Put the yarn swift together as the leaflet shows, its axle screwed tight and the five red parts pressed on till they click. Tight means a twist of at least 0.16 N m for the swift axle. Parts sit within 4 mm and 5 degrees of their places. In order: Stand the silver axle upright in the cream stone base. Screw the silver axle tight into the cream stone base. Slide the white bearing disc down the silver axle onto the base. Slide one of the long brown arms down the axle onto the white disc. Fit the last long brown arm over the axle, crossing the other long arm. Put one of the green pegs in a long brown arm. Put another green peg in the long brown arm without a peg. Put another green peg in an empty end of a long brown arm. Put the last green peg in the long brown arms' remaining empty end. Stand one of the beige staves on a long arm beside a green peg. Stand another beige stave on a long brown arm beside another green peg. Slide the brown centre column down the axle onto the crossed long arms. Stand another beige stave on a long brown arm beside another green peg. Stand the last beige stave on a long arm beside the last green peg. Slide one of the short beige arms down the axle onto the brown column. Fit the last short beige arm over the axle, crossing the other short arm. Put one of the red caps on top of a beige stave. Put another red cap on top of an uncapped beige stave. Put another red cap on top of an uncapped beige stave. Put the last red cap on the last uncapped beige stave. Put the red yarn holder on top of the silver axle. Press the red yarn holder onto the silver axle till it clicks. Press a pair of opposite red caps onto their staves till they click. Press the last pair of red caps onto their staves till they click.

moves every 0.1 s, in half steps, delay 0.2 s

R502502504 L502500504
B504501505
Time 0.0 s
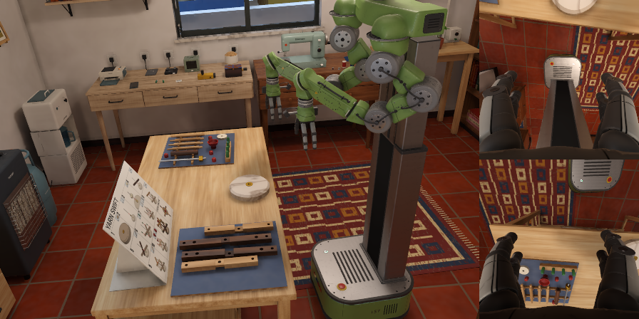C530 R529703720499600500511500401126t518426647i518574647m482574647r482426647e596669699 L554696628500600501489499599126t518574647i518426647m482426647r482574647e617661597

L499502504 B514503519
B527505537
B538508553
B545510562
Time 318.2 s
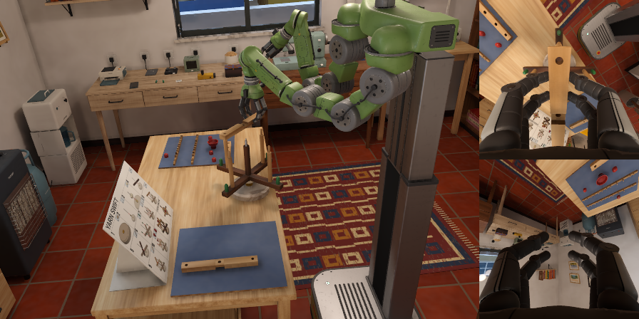C530 R525639748444570545436500423030t518477646i518523646m482523647r482477647e575664688 L504678643500600499578500438023t519519646i518480646m482480646r482519646e554643590

L502522497
hold
hold
L502498497
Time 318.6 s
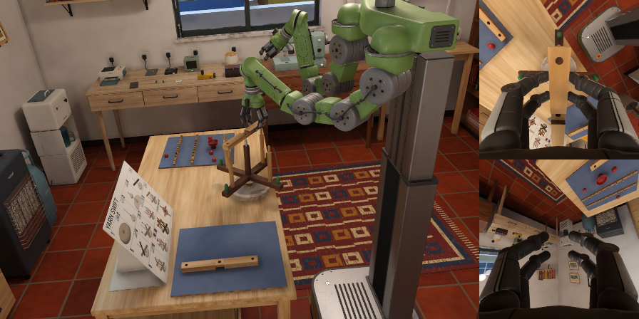C530 R525639748444570545437500423030t518477646i518523646m482523647r482477647e575664688 L504686643500600500579499439023t519519646i518480646m482480646r482519646e554648590

hold
hold
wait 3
L505496496
hold
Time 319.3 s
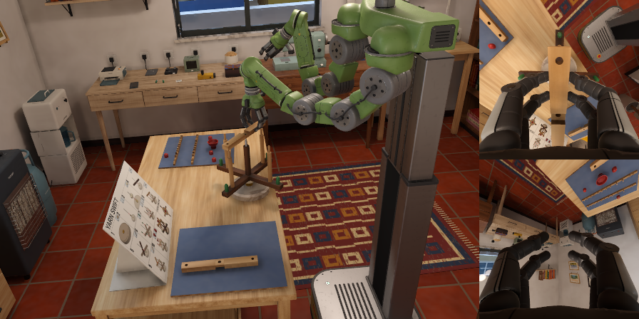C530 R525639748444570545437500423030t518477646i518523646m482523647r482477647e575664688 L504686643500600500579500439023t519519646i518480646m482480646r482519646e554648590

hold
hold
L506504499500500503500
L507510500
L507514500
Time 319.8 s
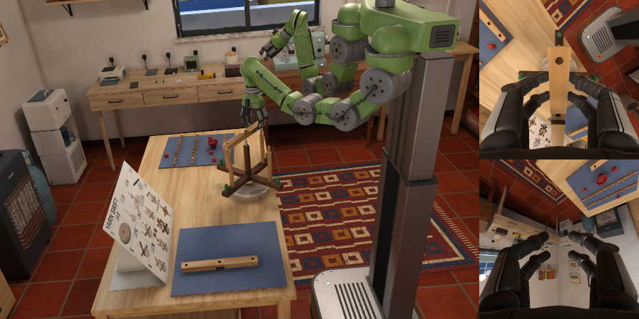C530 R525639748444570545437500423030t518477646i518523646m482523647r482477647e575664688 L504687644499600500579501439023t519519646i518480646m482480646r482519646e554648590

L507514497
L505514496
L502512497
L501506496
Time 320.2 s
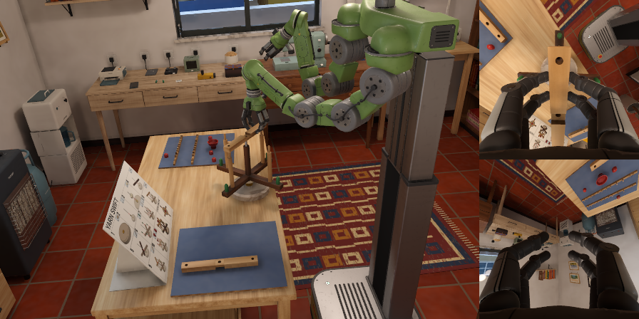C530 R525639748444570545437500423030t518477646i518523646m482523647r482477647e575664688 L505690644499600500579501439023t519519646i518480646m482480646r482519646e555651590

L502502494
hold
L505498496
L506498499i500535481m500534483r500467484
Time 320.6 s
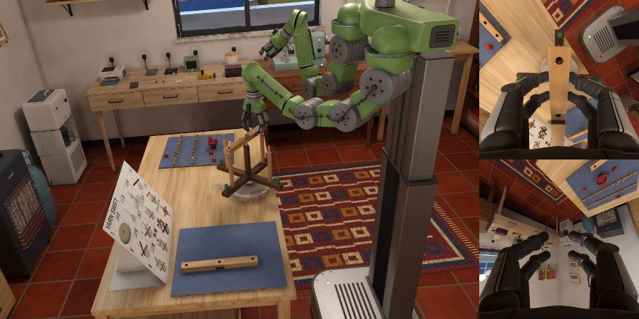C530 R525639748444570545437500423030t518477646i518523646m482523647r482477647e575664688 L505691643499600500579501439023t519519646i518480646m482480646r482519646e555652589

L504500501
L502500501
L500500500
L500500497
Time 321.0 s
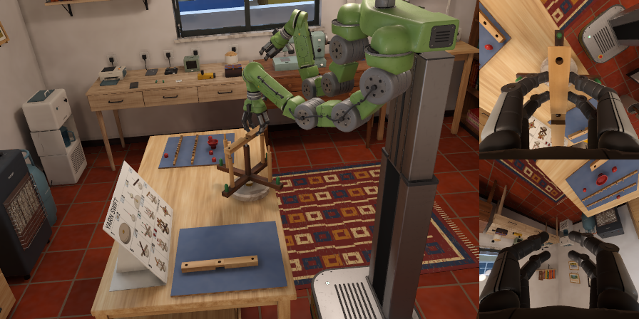C530 R525639748444570545437500423030t518477646i518523646m482523647r482477647e575664688 L505691644499600500579501439023t519519646i518480646m482480646r482519646e555652590

L500500493
hold
L505500494
L506500495
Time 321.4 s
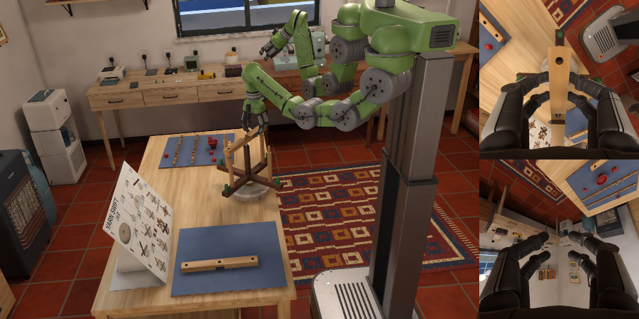C530 R525639748444570545437500423030t518477646i518523646m482523647r482477647e575664688 L505692644499600500579501439023t519519646i518480646m482480646r482519646e555652589

L507500497
L506500499
L506500502
L503498500
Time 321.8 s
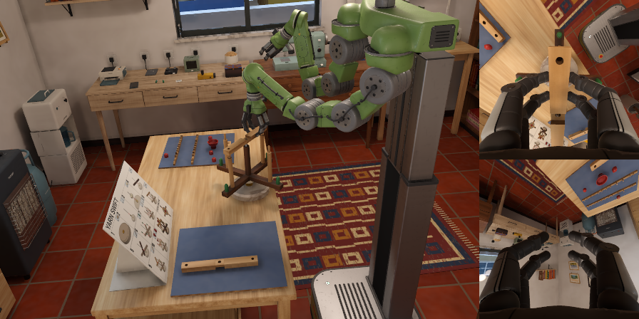C530 R525639748444570545437500423030t518477646i518523646m482523647r482477647e575664688 L505692644499600500579501439023t519519646i518480646m482480646r482519646e555653589

hold
hold
L502498497
hold
hold
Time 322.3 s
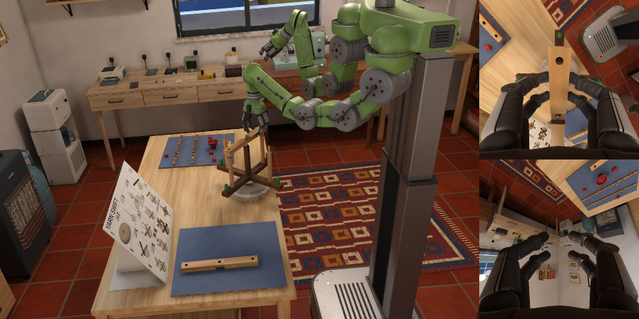C530 R525639748444570545437500423030t518477646i518523646m482523647r482477647e575664688 L505692644499600500579501439023t519519646i518480646m482480646r482519646e555652589

L502508497
L502518497
L502524497
L502520497
hold
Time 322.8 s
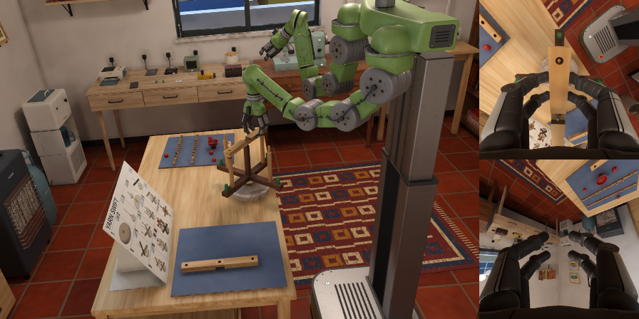C530 R525639748444570545437500423030t518477646i518523646m482523647r482477647e575664688 L505695644499600500579501439023t519519646i518480646m482480646r482519646e555654589

L502502497
hold
hold
Lt500479491i500531485m500530486r500472487
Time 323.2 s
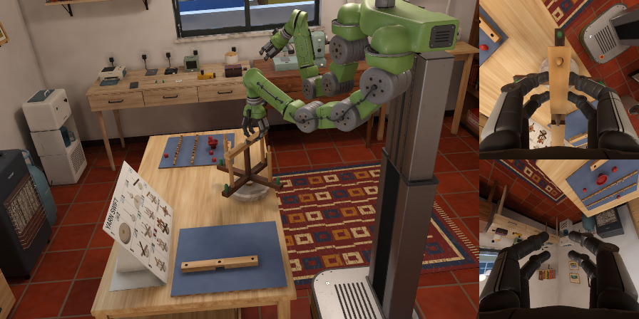C530 R525639748444570545437500423030t518477646i518523646m482523647r482477647e575664688 L505697644499600500579501439025t519520646i518479646m482479646r482520646e556655589

Lt500491497i500514495m500513496r500487496
Lt500501500i500500501m500500501r500500501
Lt500501500i500499500m500499500r500501500
Lt500501500i500499500m500499500r500501500
Lt500502499i500499499m500498499r500501499
Lt500503500i500497500m500497500r500503500
Lt500503500i500497500m500497500
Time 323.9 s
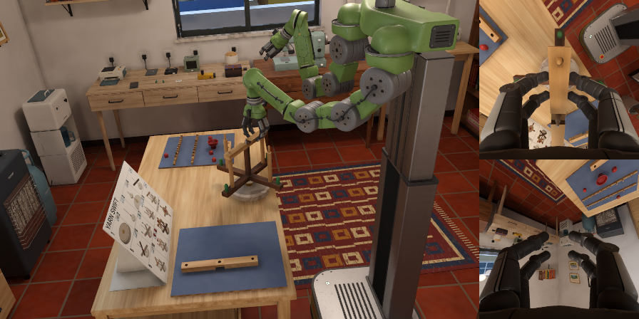C530 R525639748444570545437500423030t518477646i518523646m482523647r482477647e575664688 L505698644499600500579501439031t519523646i518477646m482476646r482523646e556655589

Lm500498500r500503500
hold
L504496498t500501500m500499500r500502500
L504480498
L502460497t500501500
L500444490502502501500i500499500
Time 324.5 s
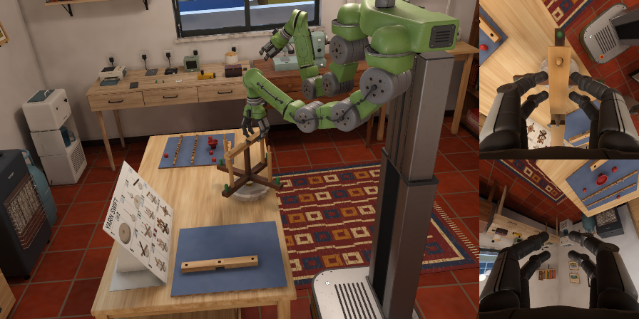C530 R525639748444570545437500423030t518477646i518523646m482523647r482477647e575664688 L505697644499600500579501439035t519525646i518474646m482474646r482526647e556654589

L498440479502506501500
L493452451502514504500
L487470419504524505500
L481494390505532506500
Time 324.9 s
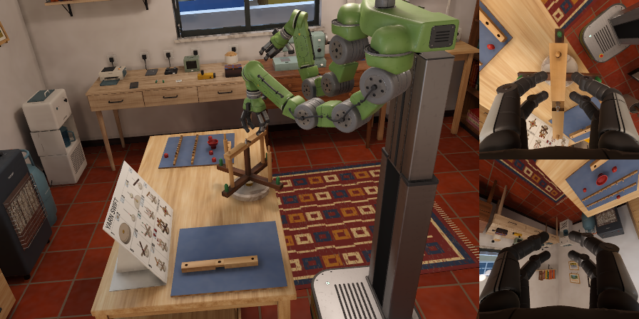C530 R525639748444570545437499423030t518477646i518523646m482523647r482477647e575664688 L504685639497600502576503435036t519526646i518474646m482474646r482526647e555651587

L475512374505534506500
L478528366504534508500
L480534367503534510500
L485542371500532510500
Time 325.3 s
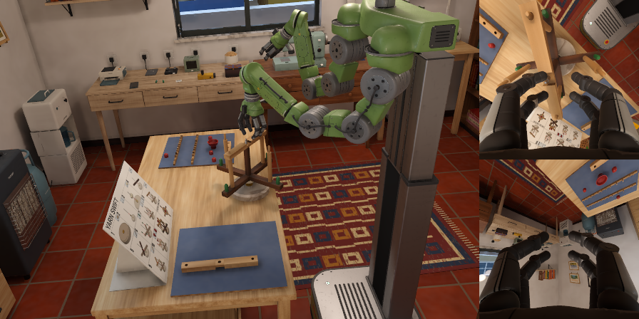C530 R525639748444570545437500423030t518477646i518523646m482523647r482477647e575664688 L499687615493599507559510420036t519526646i518474646m482474646r482526647e559658570

L491548373496530512500
L496554376492528511500
L502556378489524512500
L504560377485520511500
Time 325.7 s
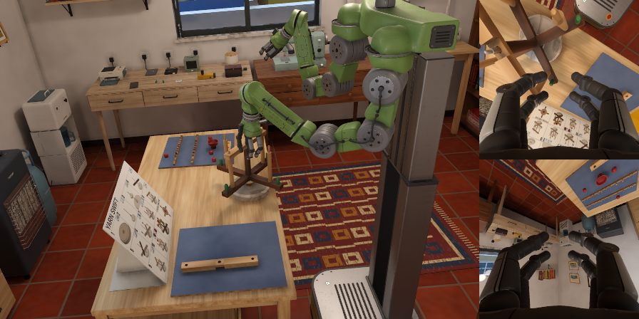C530 R525639748444570545437499423030t518477646i518523646m482523647r482477647e575664688 L496695592487599509541514410036t519526646i518474646m482474646r482526647e567669555

L507564377482516512500
L503564376481514509500
L497562377482512504500
L486558376486512499500
